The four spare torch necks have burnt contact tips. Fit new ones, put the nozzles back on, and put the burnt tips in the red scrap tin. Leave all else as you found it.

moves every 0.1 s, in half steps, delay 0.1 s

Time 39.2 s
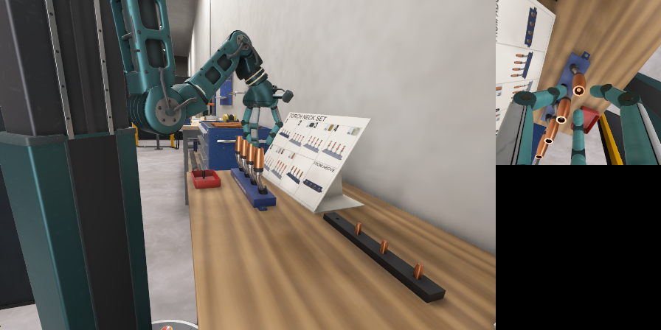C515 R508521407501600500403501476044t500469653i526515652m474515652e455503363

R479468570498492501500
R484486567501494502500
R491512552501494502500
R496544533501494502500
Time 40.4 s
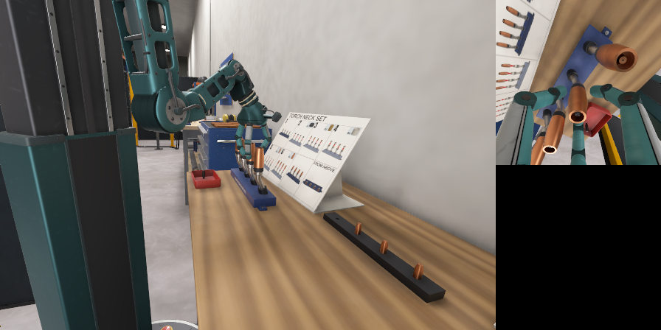C515 R504536424500600500405500468043t500470652i526515652m474515652e455503366

hold
Rt500503500i498499500m502499500
Rt500505500i496497500m504498500
Rt500505500
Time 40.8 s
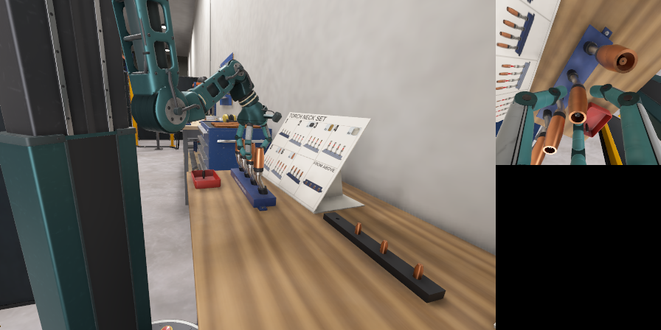C515 R504536424500600500405501468041t500471652i525515652m475515652e455503366

Rt500505500i496497500m504498500
Rt500505500i496497500m504498500
Rt500505500i496497500
Rt500499500i496497500m504498500
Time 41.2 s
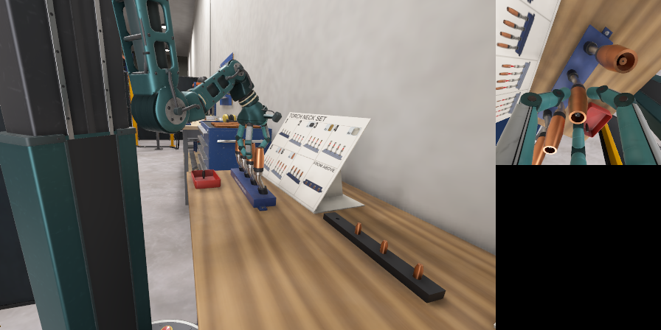C515 R504536424501600500405501468031t500477653i521512653m479512652e455503366

Rt500499500i495497500m504498500
Rt500507497i493496496m506496497
Rt500519491i479488487m520488488
Rt500524488i473485481m526485482
Ri474485483m525486484
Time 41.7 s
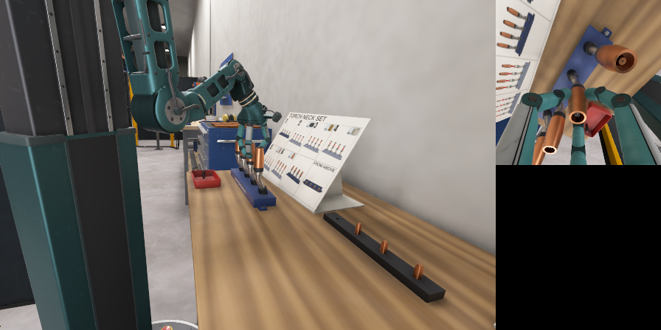C515 R504536424501600500405501468026t500478652i518510653m481511652e455503366

R498496501t500525487i472484480m528484481
R498488501t500527485i469482477m531482478
R498474501t500530483i466481474m534481475
R498456501m534481474
